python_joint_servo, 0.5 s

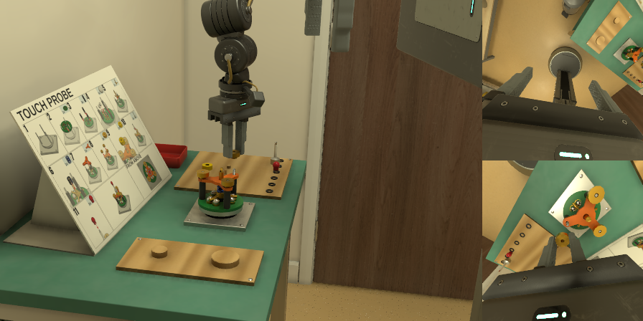R joints 88 53 -123 118 -59 -16 -154, 393 -360 123, 0 0 -100, 83 56 0, 25. L joints 128 22 -96 132 -70 31 -156, 366 128 452, 0 0 -100, 0 -100 0, 110. Torso joints 928. Camera 638 967 592, -18 -92 -34, -98 18 3
right.servo_j([1.531, 0.922, -2.143, 2.052, -1.034, -0.286, -2.681])
right.gripper.move(0.025)
left.servo_j([2.237, 0.378, -1.684, 2.311, -1.230, 0.544, -2.718])
left.gripper.move(0.110)
torso.move(0.928)

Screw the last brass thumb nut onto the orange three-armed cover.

right.servo_j([1.537, 0.864, -2.130, 2.074, -1.056, -0.288, -2.685])
right.gripper.move(0.015)
left.servo_j([2.237, 0.379, -1.684, 2.312, -1.230, 0.543, -2.719])
